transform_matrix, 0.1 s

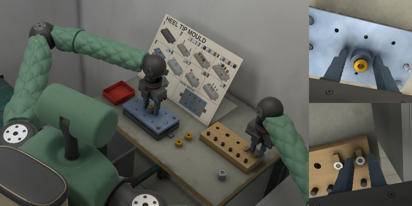R 610 -389 55, 0 0 -100, -24 -97 0, 24. L 570 44 62, 0 0 -100, -24 -97 0, 46. Camera -594 -631 1283, 65 37 -66, 54 -84 6
right matrix: 0.970 -0.241 0.001 0.610 -0.241 -0.970 0.004 -0.389 0.000 -0.004 -1.000 0.055; gripper: 0.024
left matrix: 0.970 -0.244 -0.005 0.570 -0.244 -0.970 -0.003 0.044 -0.004 0.004 -1.000 0.062; gripper: 0.046

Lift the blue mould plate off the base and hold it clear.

right matrix: 0.970 -0.241 0.001 0.610 -0.241 -0.970 0.003 -0.389 0.000 -0.003 -1.000 0.055
left matrix: 0.970 -0.244 -0.006 0.570 -0.244 -0.970 -0.002 0.044 -0.005 0.003 -1.000 0.061; gripper: 0.024
